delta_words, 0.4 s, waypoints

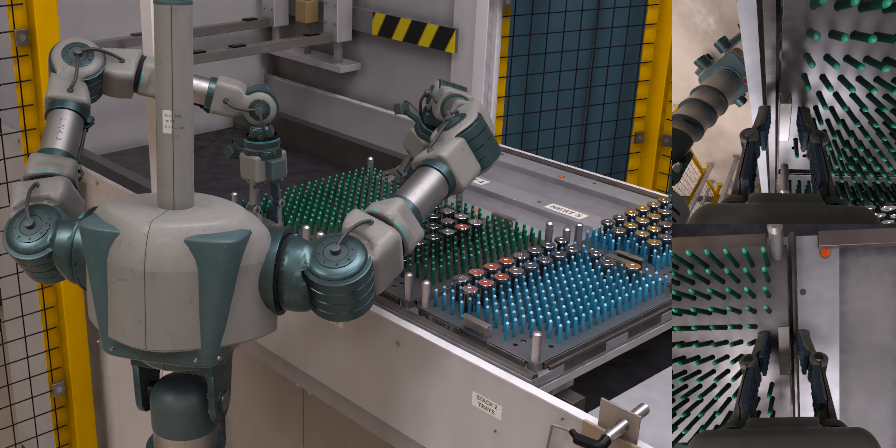R 150 685 1969, -31 88 36, 76 0 65, 30. L -121 686 1734, 4 100 -5, 76 0 65, 30. Base. Camera 720, 0 37 93, 100 -1 0

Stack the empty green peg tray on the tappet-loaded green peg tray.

R down 2 tipaway 0 close 30 L down 1 near 1 tipaway 0 close 30 B500500500
